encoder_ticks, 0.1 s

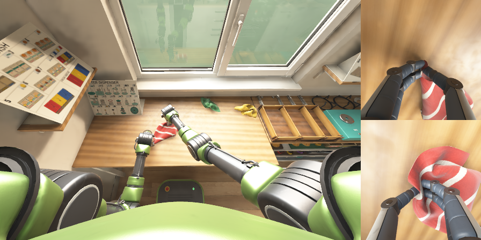R joints -32 35 43 -8 -44 -166, 615 98 802, -8 -3 -100, -93 -37 9, 1, tips 0 -8 145, 12 8 146, -12 11 146. L joints -5 -15 108 -15 -57 -155, 430 217 812, -2 -1 -100, 96 28 -2, 0, tips 0 11 145, 12 -1 145, -12 0 146. Torso joints 685. Base. Head 0 58. Camera 102 1 1677, 53 0 -85, 0 -100 0
1688,2443,2538,1952,1553,165,1,0,-8,145,12,8,146,-12,11,146,1997,1882,3277,1873,1395,287,0,0,11,145,12,-1,145,-12,0,146,685,0,0,2048,2047,2708

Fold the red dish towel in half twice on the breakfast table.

1688,2438,2551,1952,1546,164,0,0,21,127,12,-15,134,-12,-12,135,1995,1881,3282,1873,1391,287,0,0,-16,128,12,20,134,-12,23,133,707,0,0,2048,2047,2708
